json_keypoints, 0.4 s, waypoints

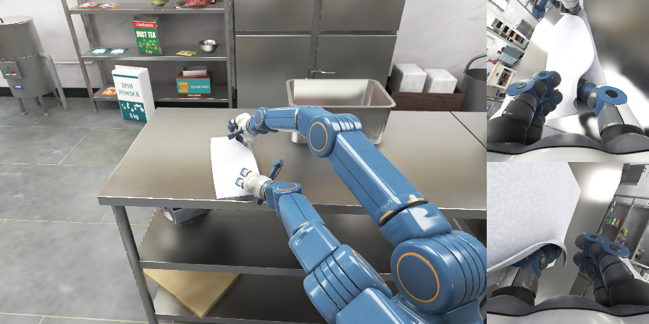R 426 -865 39, 50 -65 -58, 38 -43 82, 15, tips 0 -19 116, 15 18 117, -15 18 118. L 363 -581 34, 46 -80 -38, -78 -17 -60, 15, tips 0 20 116, 15 -18 117, -15 -18 117. Camera 316 199 635, 7 -82 -56, -100 -7 -2
{"right": {"points": [365.4, -787.1, 108.5, 419.0, -856.9, 25.0, 432.4, -872.2, 53.7], "thumb": [0.0, -19.4, 115.8], "index": [15.1, 18.3, 117.2], "middle": [-15.3, 18.5, 117.8]}, "left": {"points": [308.1, -484.0, 79.4, 349.6, -583.5, 23.9, 377.2, -577.6, 44.9], "thumb": [0.0, 19.7, 116.1], "index": [15.4, -17.7, 117.1], "middle": [-15.2, -18.4, 117.4]}}

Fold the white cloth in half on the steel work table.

{"right": {"points": [350.1, -797.0, 107.9, 403.6, -866.7, 24.2, 417.3, -882.3, 53.6], "thumb": [0.0, -19.5, 116.2], "index": [15.0, 18.6, 117.5], "middle": [-15.0, 19.2, 117.4]}, "left": {"points": [288.6, -489.0, 79.7, 330.0, -588.5, 24.0, 357.8, -582.5, 45.2], "thumb": [0.0, 19.6, 116.1], "index": [15.5, -17.8, 117.1], "middle": [-15.4, -18.7, 116.7]}}
